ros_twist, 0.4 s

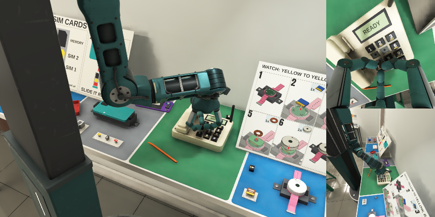R 370 -85 53, 1 0 -100, -64 -77 0, 14, tips 0 -17 136, 10 6 135, -15 9 136. Base. Camera -268 -554 734, 55 57 -61, 72 -69 0

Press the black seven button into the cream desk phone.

twist: {linear: {x: 0.003, y: -0.003, z: -0.019}, angular: {x: 0.00, y: 0.00, z: 0.00}}
gripper: {position: 0.000}
thumb: {thumb_x: 0.000, thumb_y: 0.000, thumb_z: 0.000}
index: {index_x: 0.000, index_y: 0.000, index_z: 0.000}
middle: {middle_x: 0.000, middle_y: 0.000, middle_z: 0.000}
cmd_vel: {linear: {x: 0.000, y: 0.000}, angular: {z: 0.000}}
